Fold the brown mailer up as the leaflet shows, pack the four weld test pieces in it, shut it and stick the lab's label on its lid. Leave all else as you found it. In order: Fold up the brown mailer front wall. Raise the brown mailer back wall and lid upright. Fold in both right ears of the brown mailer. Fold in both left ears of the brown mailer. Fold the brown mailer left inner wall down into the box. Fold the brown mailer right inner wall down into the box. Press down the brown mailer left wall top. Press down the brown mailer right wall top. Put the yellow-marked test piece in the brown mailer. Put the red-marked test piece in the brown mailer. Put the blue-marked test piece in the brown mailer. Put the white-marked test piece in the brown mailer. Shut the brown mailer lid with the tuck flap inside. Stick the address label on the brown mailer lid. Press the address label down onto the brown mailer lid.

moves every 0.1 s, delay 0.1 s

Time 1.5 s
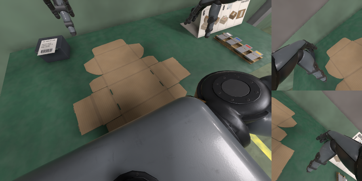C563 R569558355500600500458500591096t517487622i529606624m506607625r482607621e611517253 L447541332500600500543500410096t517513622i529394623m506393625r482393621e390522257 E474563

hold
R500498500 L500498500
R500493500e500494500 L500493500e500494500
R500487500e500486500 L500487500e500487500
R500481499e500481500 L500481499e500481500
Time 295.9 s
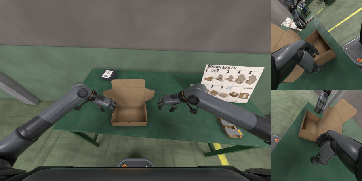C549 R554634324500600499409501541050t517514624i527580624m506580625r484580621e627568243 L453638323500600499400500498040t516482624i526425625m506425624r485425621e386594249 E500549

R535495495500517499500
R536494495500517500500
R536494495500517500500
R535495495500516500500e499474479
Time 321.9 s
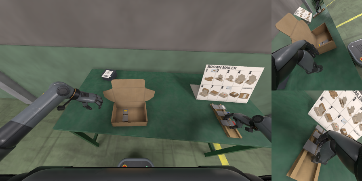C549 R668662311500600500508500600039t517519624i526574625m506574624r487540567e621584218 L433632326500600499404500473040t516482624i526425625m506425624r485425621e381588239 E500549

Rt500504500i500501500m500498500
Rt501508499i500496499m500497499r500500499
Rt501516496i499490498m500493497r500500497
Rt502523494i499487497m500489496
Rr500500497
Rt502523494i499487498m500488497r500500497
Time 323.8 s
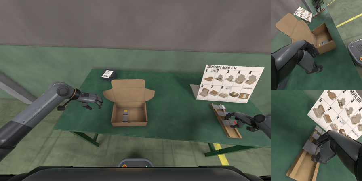C549 R668659311500600500509500600034t516521624i526572625m506572624r486543556e621581217 L433632326500600499404500473040t516482624i526425625m506425624r485425621e380588239 E500549

R499485500
R500490500
hold
hold
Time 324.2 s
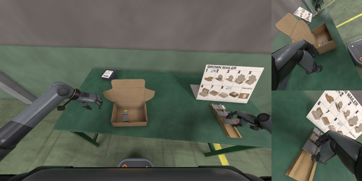C549 R668655311500600500509500600034t516521624i526572625m506572624r486543556e622579215 L433632326500600499404500473040t516482624i526425625m506425624r485425621e381588239 E500549

hold
R496489501
R492478502
R490474503
R489475502
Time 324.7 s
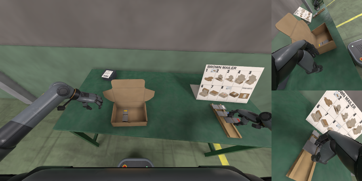C549 R665648312500600500509500600034t516521624i526572625m506572624r486543556e623575213 L433632326500600499404500473040t516482624i526425625m506425624r485425621e380588239 E500549

R490475502
R488477502499499500500
R475484503500495501500e500489492
R461490503500492501500
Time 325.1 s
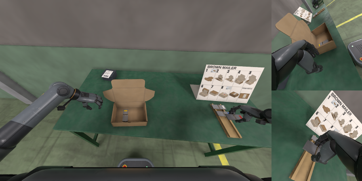C549 R658639313500600500505500600034t516521624i526572625m506572624r486543556e623571209 L433632326500600499404500473040t516482624i526425625m506425624r485425621e380588239 E500549

R454493503500490500500
R452494503500490500500
R453494505500489500500
R455494506500489501500
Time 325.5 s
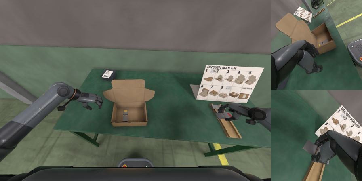C549 R638637314500600500490500600034t516521624i526572625m506572624r486543556e622570206 L433633326500600499404500473040t516482624i526425625m506425624r485425621e381588239 E500549

R454494505500490501500e502495501
R453495505500489500500
R452496505500487500500
R452497504500484501500
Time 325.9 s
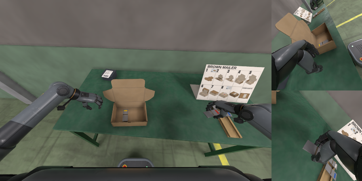C549 R618634317500600500473500596034t516521624i526572625m506572624r486543556e623567207 L433632326500600500404500473040t516482624i526425625m506425624r485425621e380588239 E500549

R453498505500483501500
R454499506500483500500
R453499506500483500500e507493521
R452498506500483501500
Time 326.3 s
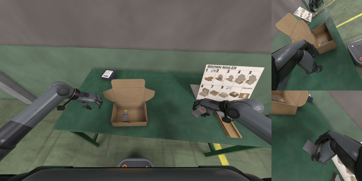C549 R597634319501600500449500586034t516521623i526572625m506572624r486543556e625565214 L433632326500600500404500473040t516482624i526425625m506425624r485425621e380588239 E500549

R452498506500483501500
R452499505500483500500
R452500505500483500500t504523494
R452499505500483501500
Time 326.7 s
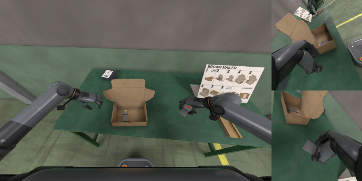C549 R577634321501600499429501570034t516521623i526572625m506572624r486543556e628564226 L433632326500600500404500473040t516482624i526425625m506425624r485425621e380588239 E500549

R452499505500484501500
R451500506500484501500
R452501506501484501500
R454502506501485501500
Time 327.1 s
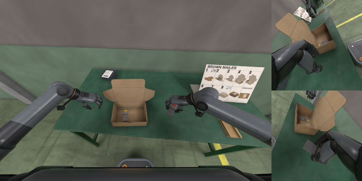C549 R556634324500600500414501551034t518521624i526572625m506572624r486543556e626573240 L433632326500600500404500473040t516482624i526425625m506425624r485425621e380588239 E500549

R454502506500485501500
R454500506500484500500
R453501505500484500500
R453502504500485501500
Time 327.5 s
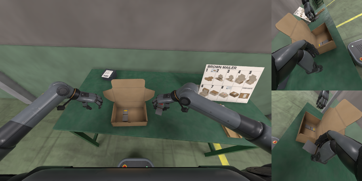C549 R536635326501600499404501529034t518521624i526572625m506572624r486543556e618585256 L433632326500600500404500473040t516482624i526425625m506425624r485425621e380588239 E500549

R454501504500485501500
R455500505501484500500t501523494
R456500505501484500500
R458501504500486501500
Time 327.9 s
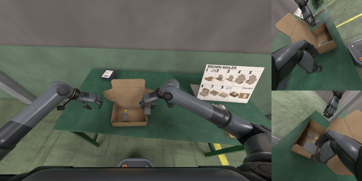C549 R516636329501600500400501506034t517521624i526572625m506572624r486543556e606592272 L433632326500600500404500473040t516482624i526425625m506425624r485425621e380588239 E500549

R465505501500491501500
R474508499
R478510498
R480511499
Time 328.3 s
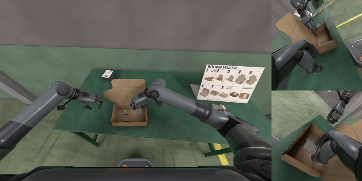C549 R503639329500600499400500498034t517521624i526572625m506572624r486543556e597595279 L433632326500600499404500473040t516482624i526425625m506425624r485425621e381588239 E500549

R486515500
R493518501
R496519501
R497519500
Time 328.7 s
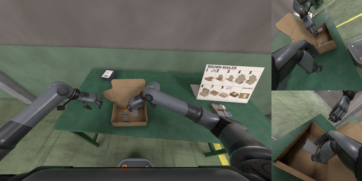C549 R499647329500600499400500498034t517521624i526572625m506572624r486543556e594598279 L433632326500600499404500473040t516482624i526425625m506425624r485425621e381588239 E500549

R498519499
R499519499
R500520499
R500518499
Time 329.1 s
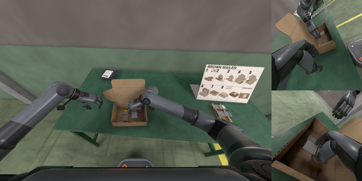C549 R498656329500600499400500498034t517521624i526572625m506572624r486543556e592601278 L433632326500600500404500473040t516482624i526425625m506425624r485425621e381588239 E500549

R500510499
R500503499
hold
hold
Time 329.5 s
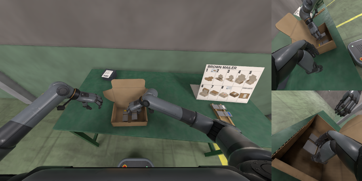C549 R498659329500600500400500498034t517521624i526572625m506572624r486543556e591602277 L433632326500600499404500473040t516482624i526425625m506425624r485425621e381588239 E500549

hold
R501501500
R500503500
R500505499
R500505499
